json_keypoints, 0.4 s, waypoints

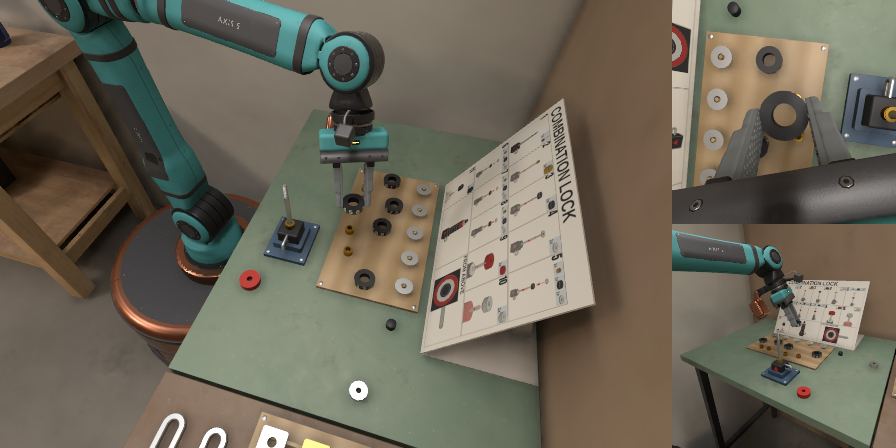R 466 -308 156, 0 -42 -91, -100 1 0, 37. Camera 406 -769 655, 4 63 -78, 100 -6 0
{"arm": {"points": [466.0, -257.4, 264.6, 494.6, -307.9, 155.7, 437.2, -307.4, 155.5]}}

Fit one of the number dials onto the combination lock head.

{"arm": {"points": [383.9, -232.8, 303.8, 391.9, -288.6, 195.0, 344.7, -273.5, 195.1]}}
